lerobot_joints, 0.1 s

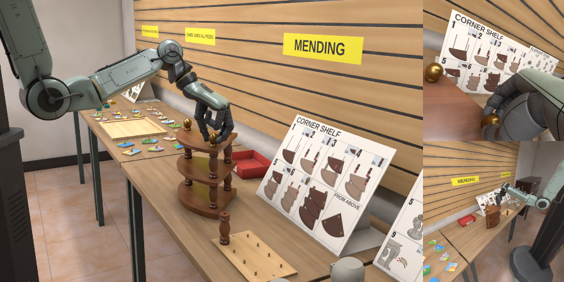R joints 46 6 104 -27 -84 45, 376 -419 247, -1 0 -100, -7 -100 0, 16, tips 20 38 148, 33 70 149, 8 75 150, -13 52 67. Torso joints 843. Base. Camera -750 -599 576, 95 16 -29, 16 -99 0
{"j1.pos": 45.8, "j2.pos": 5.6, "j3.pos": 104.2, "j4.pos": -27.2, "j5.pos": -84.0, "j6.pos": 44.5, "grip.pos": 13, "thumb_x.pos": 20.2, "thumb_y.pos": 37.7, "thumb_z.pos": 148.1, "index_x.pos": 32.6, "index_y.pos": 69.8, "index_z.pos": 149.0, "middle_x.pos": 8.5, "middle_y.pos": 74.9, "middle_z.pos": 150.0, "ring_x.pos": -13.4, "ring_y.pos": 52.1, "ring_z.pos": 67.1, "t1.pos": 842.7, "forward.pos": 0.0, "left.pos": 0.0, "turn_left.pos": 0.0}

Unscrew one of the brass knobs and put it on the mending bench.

{"j1.pos": 48.3, "j2.pos": 4.0, "j3.pos": 106.4, "j4.pos": -21.3, "j5.pos": -79.7, "j6.pos": 34.5, "grip.pos": 1, "thumb_x.pos": 25.3, "thumb_y.pos": 86.8, "thumb_z.pos": 122.1, "index_x.pos": 26.2, "index_y.pos": 46.8, "index_z.pos": 138.3, "middle_x.pos": 6.5, "middle_y.pos": 47.6, "middle_z.pos": 135.0, "ring_x.pos": -13.4, "ring_y.pos": 52.1, "ring_z.pos": 67.1, "t1.pos": 842.8, "forward.pos": 0.0, "left.pos": 0.0, "turn_left.pos": 0.0}
